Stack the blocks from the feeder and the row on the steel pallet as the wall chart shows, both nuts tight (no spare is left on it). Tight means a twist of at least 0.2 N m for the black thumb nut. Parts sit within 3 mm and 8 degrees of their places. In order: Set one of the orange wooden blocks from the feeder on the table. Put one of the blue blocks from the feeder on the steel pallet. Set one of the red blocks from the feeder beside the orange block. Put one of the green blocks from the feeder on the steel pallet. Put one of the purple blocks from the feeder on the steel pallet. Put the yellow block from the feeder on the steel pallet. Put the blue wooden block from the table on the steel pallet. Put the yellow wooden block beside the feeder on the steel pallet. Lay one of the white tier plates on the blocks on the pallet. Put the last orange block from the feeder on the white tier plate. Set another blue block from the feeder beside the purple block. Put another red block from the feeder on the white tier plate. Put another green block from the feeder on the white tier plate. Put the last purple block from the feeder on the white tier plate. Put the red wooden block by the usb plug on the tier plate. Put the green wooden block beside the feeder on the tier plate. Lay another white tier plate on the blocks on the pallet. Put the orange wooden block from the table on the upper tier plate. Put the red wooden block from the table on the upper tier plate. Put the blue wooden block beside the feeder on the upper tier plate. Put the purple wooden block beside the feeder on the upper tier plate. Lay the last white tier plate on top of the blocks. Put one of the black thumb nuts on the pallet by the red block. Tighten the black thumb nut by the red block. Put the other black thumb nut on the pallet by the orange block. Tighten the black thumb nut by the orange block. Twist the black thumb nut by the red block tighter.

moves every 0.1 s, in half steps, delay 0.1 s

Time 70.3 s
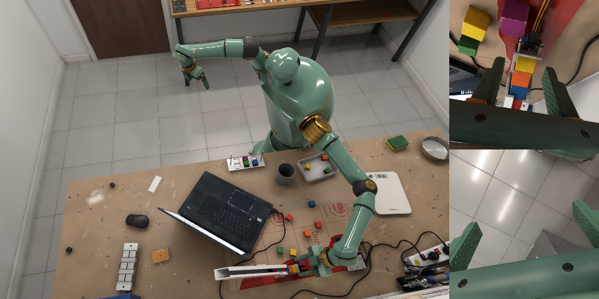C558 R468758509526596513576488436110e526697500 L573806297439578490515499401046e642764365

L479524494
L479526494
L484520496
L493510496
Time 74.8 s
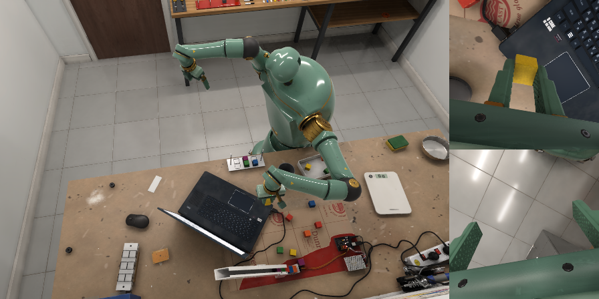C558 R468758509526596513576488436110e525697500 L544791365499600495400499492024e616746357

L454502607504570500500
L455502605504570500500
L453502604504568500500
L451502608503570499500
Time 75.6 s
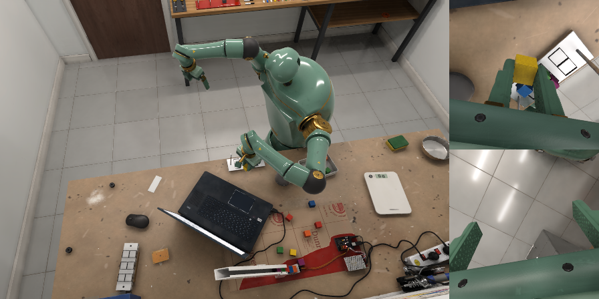C558 R468758509526596513576488436110e526697500 L524792409499600499440500580024e581738361

L457532597503566499500
L465542583503558499500
L480556555502538501500
L493568528502518501500
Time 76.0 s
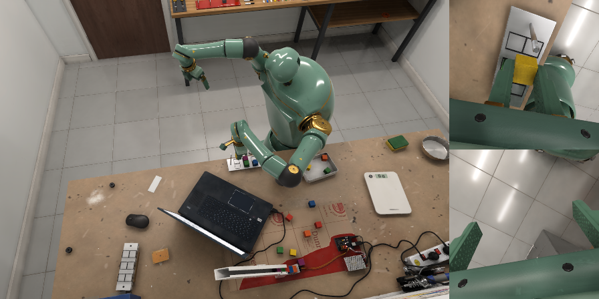C558 R468758509526596513576488436110e526697500 L515800427501600500480500598024e561741369

L500562509502506501500
L501548503
L501524503
L502508501
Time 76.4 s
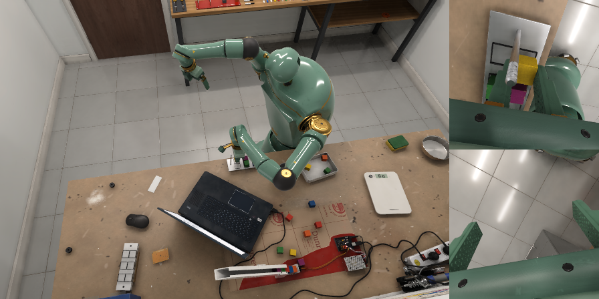C558 R468758509526596513576488436110e526697500 L515811429500600501484499599024e558751370

hold
hold
L500504500
L498508499500502500500
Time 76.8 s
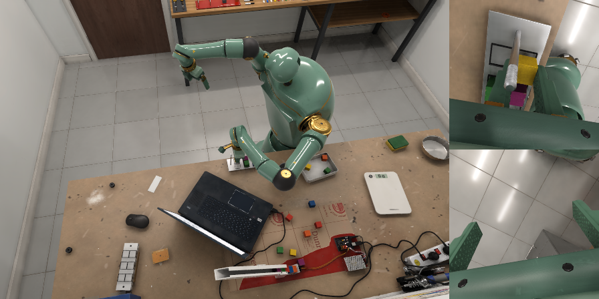C558 R468758509526596513576488436110e526697500 L515812429500600501484499599024e558751370

L500508500
L501508498
L501508498
L500506500
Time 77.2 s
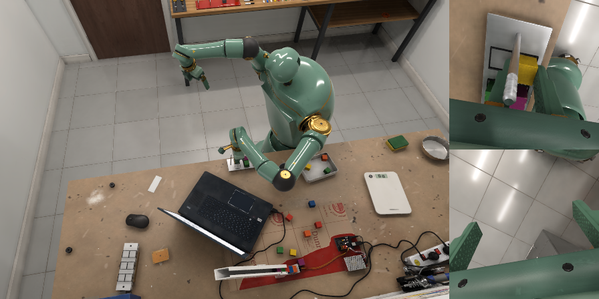C558 R468758509526596513576488436110e526697500 L515814428500600501485499599024e558753370

L500504500
hold
hold
L502502501500500500515
L502502501500500500507
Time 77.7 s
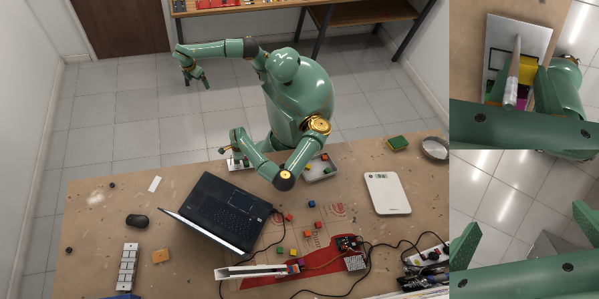C558 R468758509526596513576488436110e526697500 L515814428500600501485499599024e558753370

hold
hold
L499486502
L499464502
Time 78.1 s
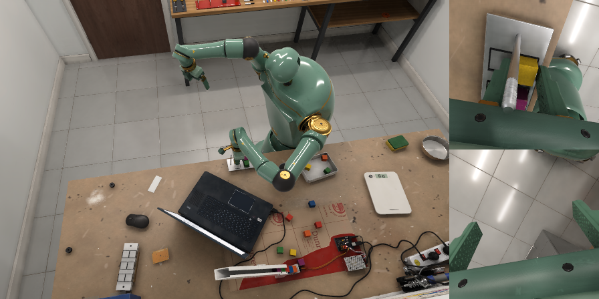C558 R468758509526596513576488436110e526697500 L515815428500600501485499599031e558754370

L506444492500490500500
L519432476502474496500
L534436454503460495500
L550446435501450494500
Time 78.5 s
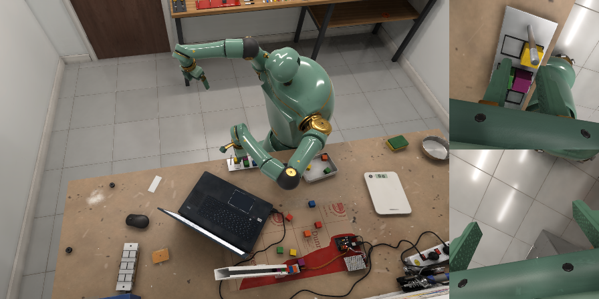C558 R468758509526596513576488436110e526697500 L517803425501600502473499596031e561746369

L561462423502446492515
L563474417504446493500
L563482417504446493500
L565484418504446493500
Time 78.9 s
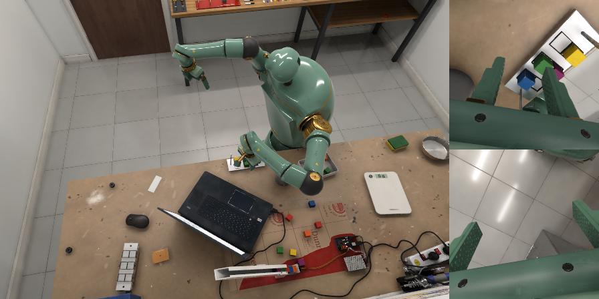C558 R468758509526596512576488436110e525697500 L529795409504600505439498579046e580740361

L569486420505444494500
L572488422505444494500
L578492425505444494500
L580494428505446494500
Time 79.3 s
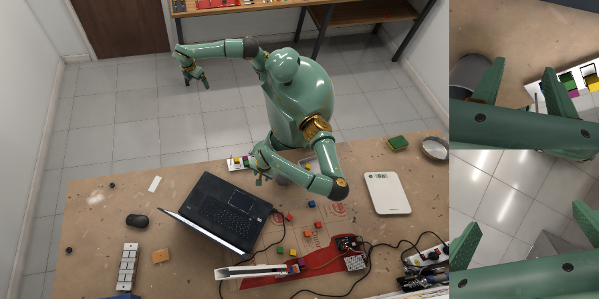C558 R468758509526596512576488436110e525697500 L543793392504599511412498548046e604743356

L584496434506446496500
L588498439506446496500
L593502443506444496500
L593506452506444496500e598568542
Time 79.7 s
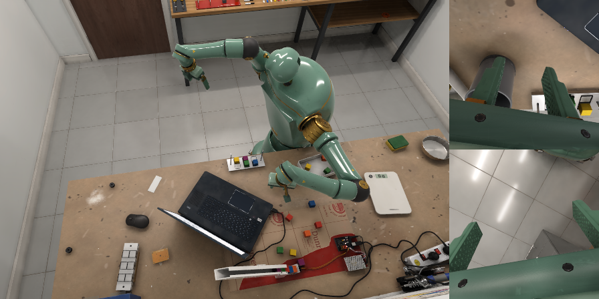C558 R468758509526596512576488436110e525697500 L561792378500598518401498510046e628753359

L595508462505454498500e592562548
L598510473503472499500e591542556
L603512482501486498500e589520564
Re499498502 L607514491e590504576
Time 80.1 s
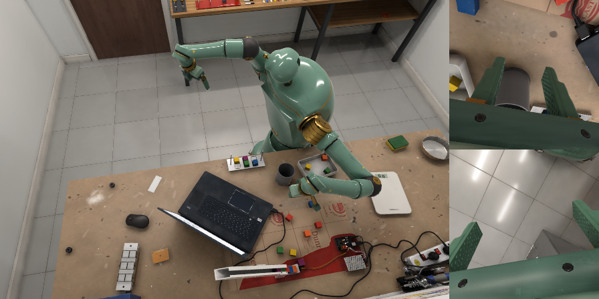C558 R468758509526596513576488436110e525697500 L581794371494598521402498482046e648766369

L600522496e580496578
L588538499e566500575
L561544499e545502558
L533542496e525502535
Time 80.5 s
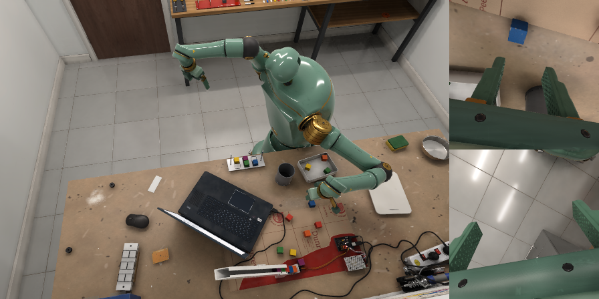C558 R468758509526596513576488436110e525697500 L600800370494598521402498480046e665767386

L513530497e507498512
L503514499e501500503
L502502501
hold
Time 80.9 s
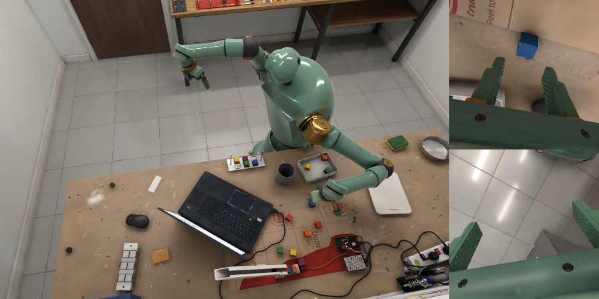C558 R468758509526596513576488436110e526697500 L603805370495598521402499481046e669767390

hold
L501518503490502497500
L500536504482506496500
L498544504484506496500
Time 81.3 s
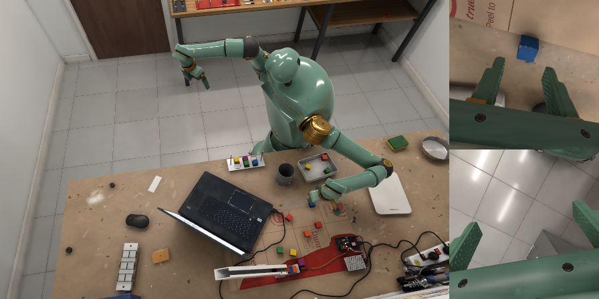C558 R468758509526596513576488436110e526697500 L603808370496599516402499482046e669768391

L499546497486504497500e499538511
L501538494e500536509
L502526496e497526510
L501514498
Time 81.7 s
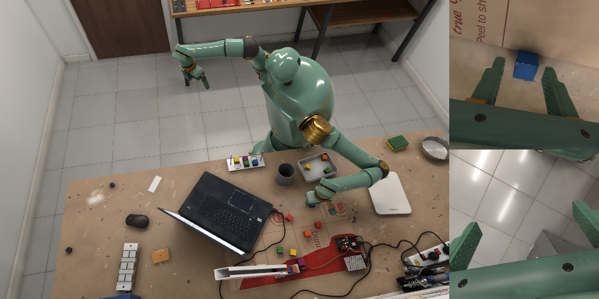C558 R468758509526596513576488436110e526697500 L603817369498600508401500485046e669775393

hold
hold
L500498500500500500460
L500498500500500500460
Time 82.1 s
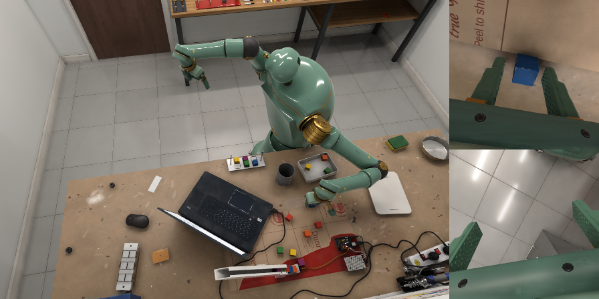C558 R468758509526596513576488436110e526697500 L603818369498600508401500484046e668777393

L500498500499500502460
L502500501499500502490
L501496503500500500490
L498484504500500500490
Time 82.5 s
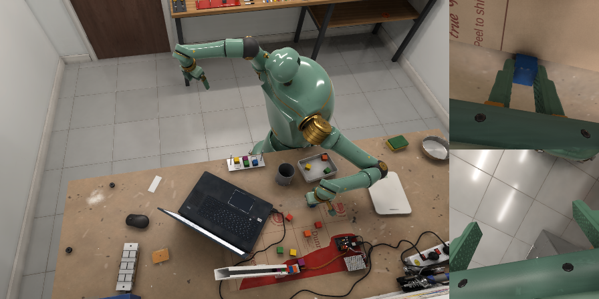C558 R468758509526596513576488436110e526697500 L603818369498600508401499484024e669777394

L498468504
L499454506
L498446508e496462485
L499450506e495466487
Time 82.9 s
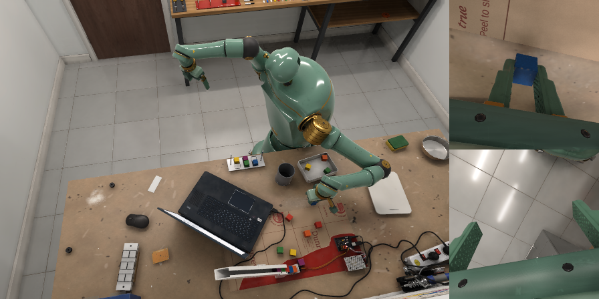C558 R468758509526596513576488436110e526697500 L602810370497600508401499484024e669773392

L501462503e501468494
L501480503
hold
hold
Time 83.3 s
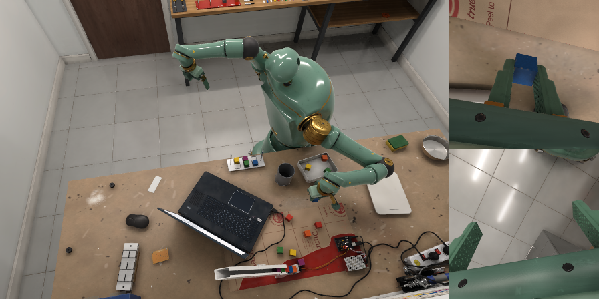C558 R468758509526596513576488436110e526697500 L602804371498600508401499484024e669766391

hold
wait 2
L492476503
L479454505e487452476
L451450505503500499500
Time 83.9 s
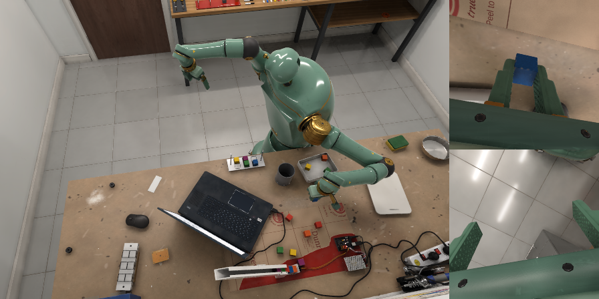C558 R468758509526596513576488436110e526697500 L602802371497600508401499484024e669765390

L423458502
L403470499504500500500
L394482501504500502500
L394488510
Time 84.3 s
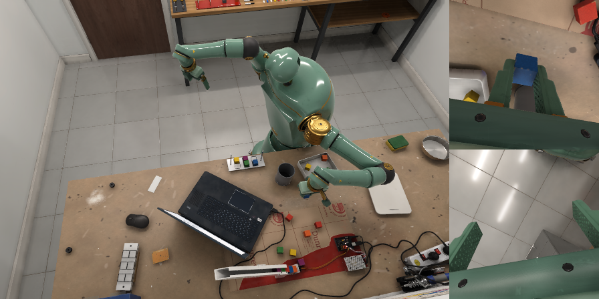C558 R468758509526596513576488436110e526697500 L587793371499599510401500484024e657755376

L396490520503500504500
L401494533
L405496547504500502500
L409498558
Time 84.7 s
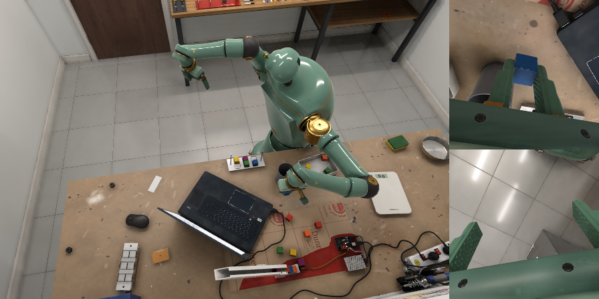C558 R468758509526596513576488436110e526697500 L565791375498599512401500485024e636755362

L412500566504500502500e395500473
L414504571e395494482
L418506571503500504500
L421510575504500502500
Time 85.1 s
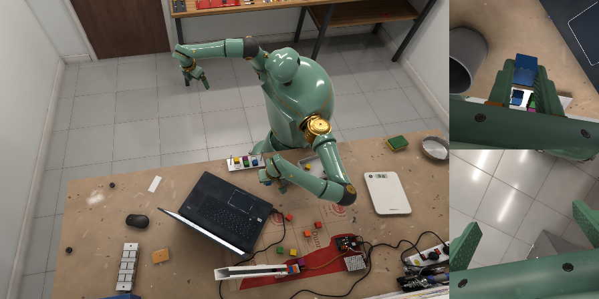C558 R468758509526596513576488436110e526697500 L546792388498599514401500485024e612755355

L424510576504500502500
L431514577
L435520577503500504500
L435530577
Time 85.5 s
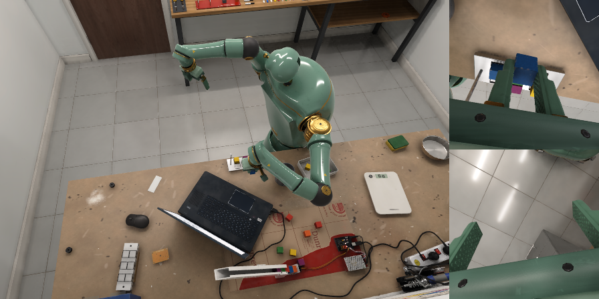C558 R468758509526596513576488436110e526697500 L529794404498599516401500485024e589756356

L441540574504500502500
L456552557
L472560535
L486554515
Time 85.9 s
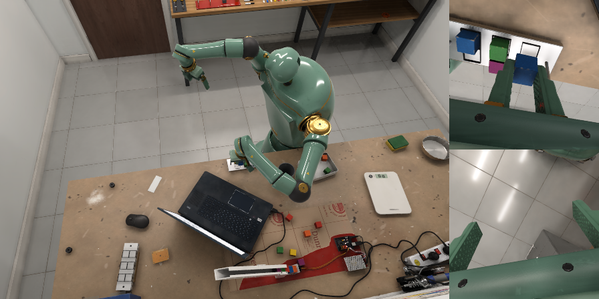C558 R468758509526596513576488436110e526697500 L517803419498598519401501485024e572761362

L498540504501500503500
L503522499
hold
hold
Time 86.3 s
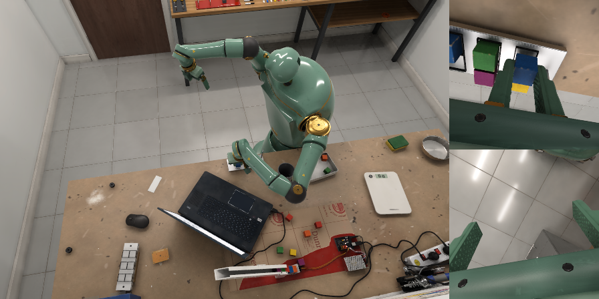C558 R468758509526596513576488436110e526697500 L516812421497598519401499485024e571767363

hold
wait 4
L502504501500498500500
L501510503
L501512503
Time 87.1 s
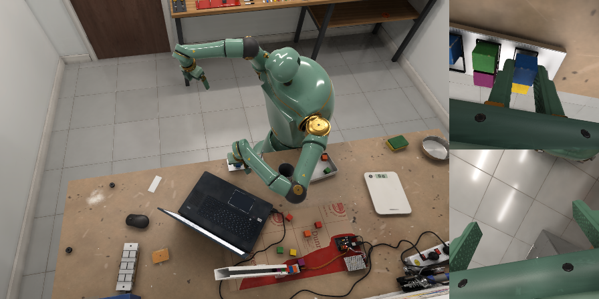C558 R468758509526596513576488436110e525697500 L516812421496598519401499485024e571767363

L502510501
L503508499
L503506499
hold
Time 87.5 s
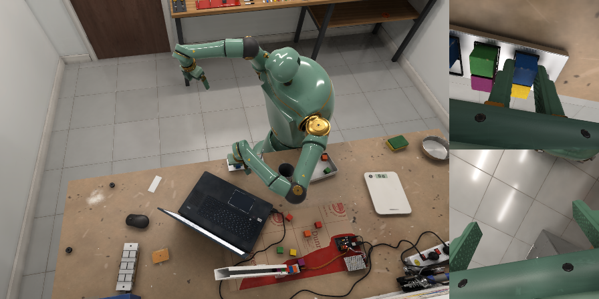C558 R468758509526596513576488436110e526697500 L516814421496598519401499484024e571769363

L501504498
hold
hold
L501502498498500499515
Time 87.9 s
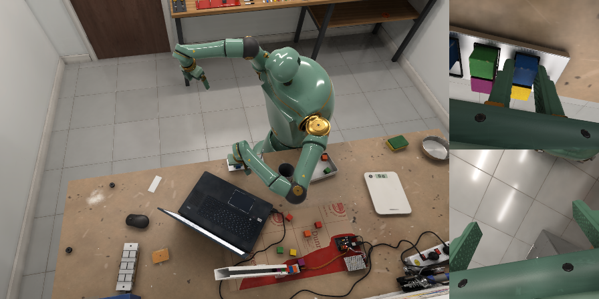C558 R468758509526596513576488436110e525697500 L516815421496598520401499484024e572769363

L501502498498500499507
L500500500
hold
L502494501
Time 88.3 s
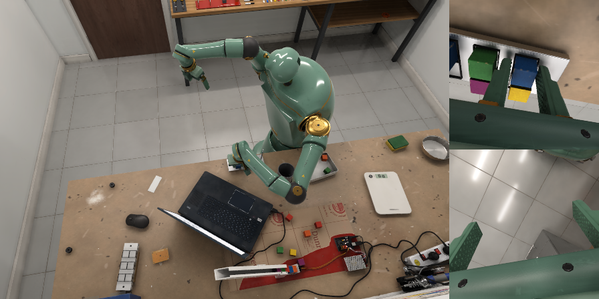C558 R468758509526596513576488436110e525697500 L516815421497598519401500484031e571769363

L502474501
L502452501
L504434497
L509428487497502501500
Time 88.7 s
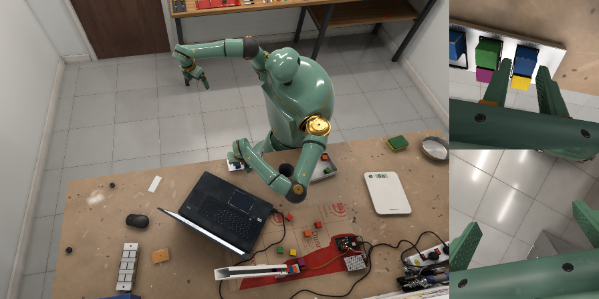C558 R468758509526596513576488436110e526697500 L516808421496598519401500484031e571766363

L522436460496504500500
L537450434492506498500
L549462415490508497500
L552474408489510499515
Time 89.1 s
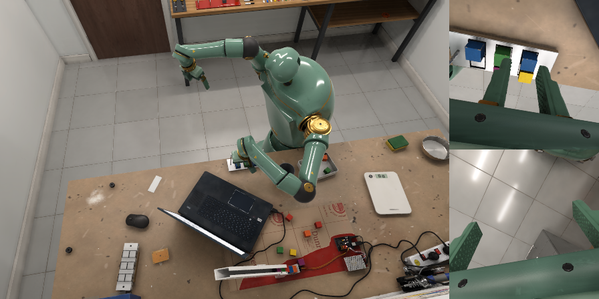C558 R468758509526596513576488436110e525697500 L522796411497599515401499487031e577757360

L551486402489510499500
L550492400490510497500
L551494396488508496500
L555496398487508498500
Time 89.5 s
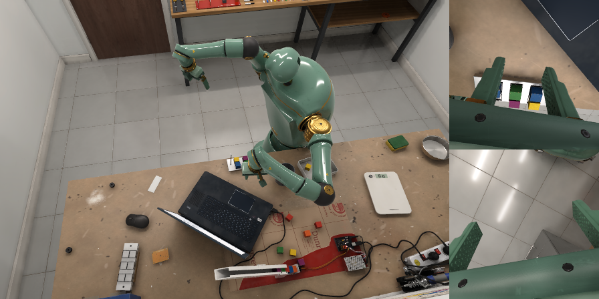C558 R468758509526596513576488436110e525697500 L532793390498600508400499495046e594755356

L554496400487508498500
L552496399489510499500
L553496397489510499500
L554496400487508500500
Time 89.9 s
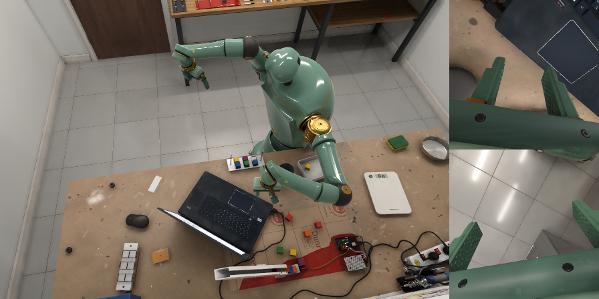C558 R468758509526596513576488436110e525697500 L543792369499600501400499501046e611755355

L556496396487508500500
L555496398488508501500
L555498398488508501500
L555498398487510500500
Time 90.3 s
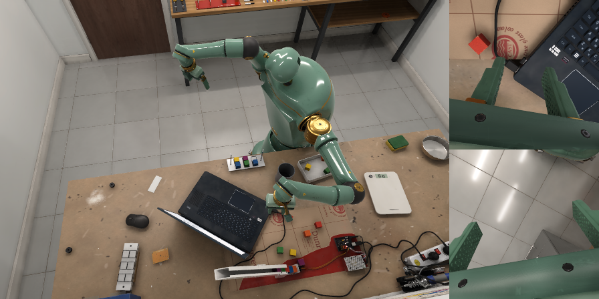C558 R468758509526596513576488436110e525697500 L555791348498600493400498507046e624755357

L552500399487510500500
L551504398488508501500
L552514399488508501500
L550524404488508501500
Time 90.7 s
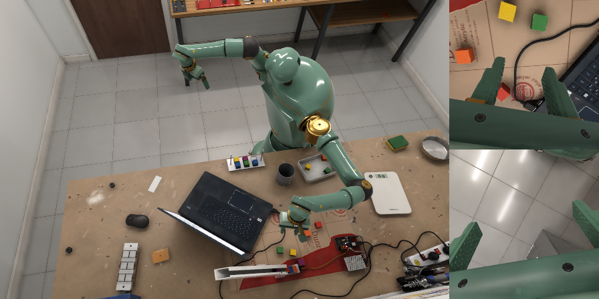C558 R468758509526596513576488436110e525697500 L566792326497599486401499514046e632755360

L536540431490506502500
L521552461493504501500
L510550485
L503540495496502500500
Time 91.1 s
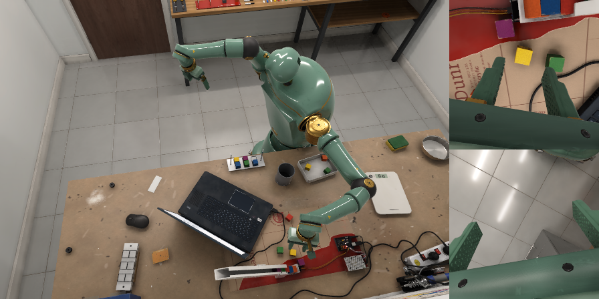C558 R468758509526596513576488436110e526697500 L572801314496598481402499518046e636755362

L500524500
hold
L502500501
hold
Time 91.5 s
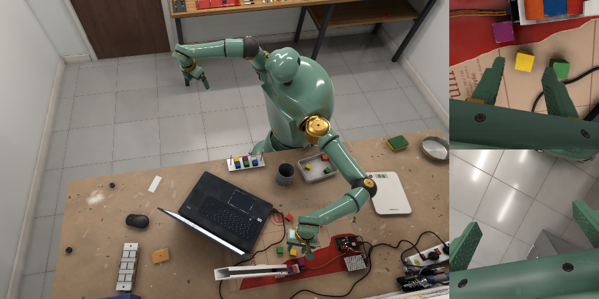C558 R468758509526596513576488436110e526697500 L572805313495598480402499519046e637755362

L502502501
L500518500
L499534502
L499544502
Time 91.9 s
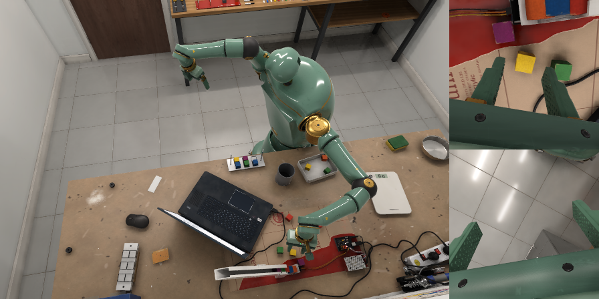C558 R468758509526596513576488436110e526697500 L572808313496598480402499519046e637755362

L500546500
L500538500500498500500
L499526502
L501514503
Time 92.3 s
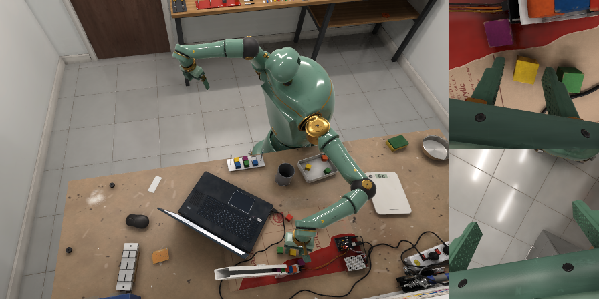C558 R468758509526596513576488436110e526697500 L572817313496598480402500518046e636756362

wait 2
L500498500500500500460
L500498500500500500460
L500498500499500502460
hold
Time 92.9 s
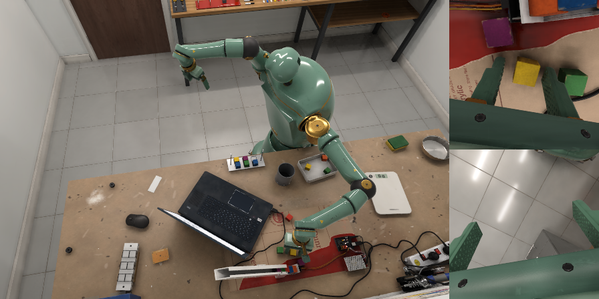C558 R468758509526596513576488436110e526697500 L572818314496598480402500518046e636756362

hold
hold
L502498501500500500476
hold
L500496500
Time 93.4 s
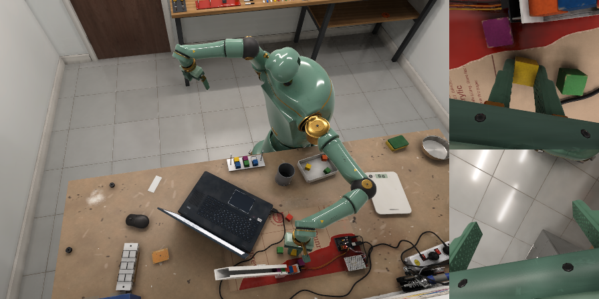C558 R468758509526596513576488436110e525697500 L572818314495598479402499518024e636756362

L500482500
L500466500
L499454502
L499448502
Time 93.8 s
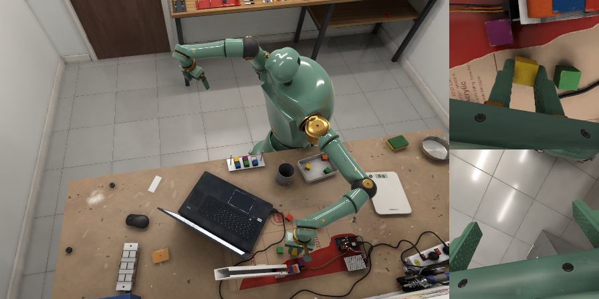C558 R468758509526596513576488436110e525697500 L572813313495598479402499518024e637756362

L499452502
L500462500
L500478500
L500492500
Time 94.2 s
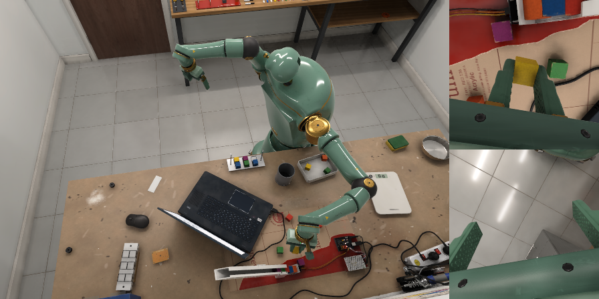C558 R468758509526596513576488436110e526697500 L572804314495598479402499518024e637755362

hold
hold
L501476503
L501450503
L502432505
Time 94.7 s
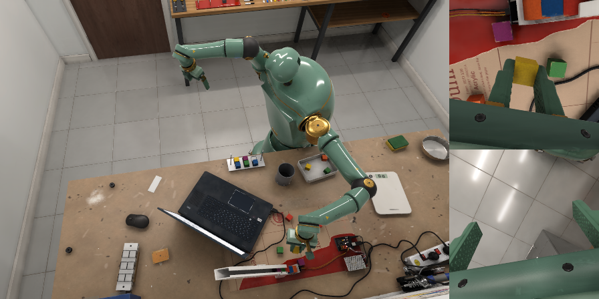C558 R468758509526596513576488436110e525697500 L572802314495598479402499518024e636755362

L496428512
L482438536501496498500
L468456560501494498500
L460478581501494498500
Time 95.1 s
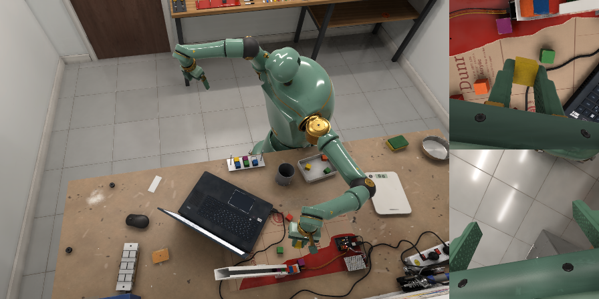C558 R468758509526596513576488436110e526697500 L570789317495598479401499517024e634754361

L456494594500494500500
L454506598500492500500
L453510599503492499500
L455510600503492499500
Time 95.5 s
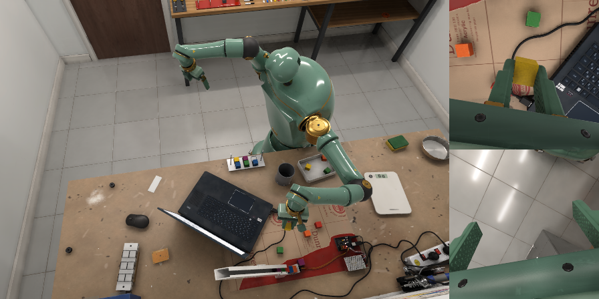C558 R468758509526596513576488436110e525697500 L561786335497597478401499511024e630755360

L458508602502492501500
L458508602502492501500
L457510599503492499500e437498487
L457510601501492498500
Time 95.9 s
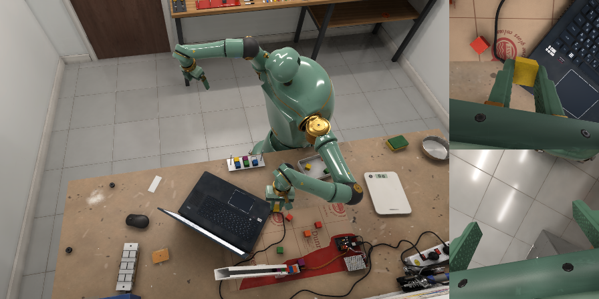C558 R468758509526596513576488436110e526697500 L552788356498598478400499506024e621757357

L455508605500494500500
L455508605502494501500e411474499
L457506604502492501500e409466504
L462508604502492501500e404464513
